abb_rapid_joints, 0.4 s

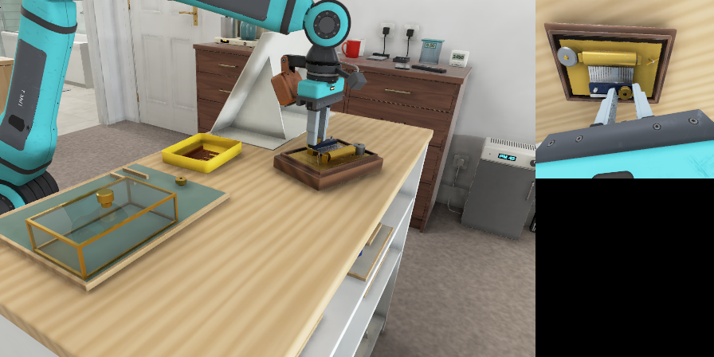R joints -15 18 85 0 77 -154, 806 200 72, 0 0 -100, -18 -98 0, 27. Camera 1044 -549 334, -38 82 -42, 90 44 5
MoveAbsJ [-15.1,17.5,84.8,-0.2,77.2,-154.5], vmax, fine, tool0;
g_MoveTo 26.7;

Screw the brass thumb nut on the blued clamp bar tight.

MoveAbsJ [-15.1,17.6,84.7,-0.2,77.3,-157.5], vmax, fine, tool0;
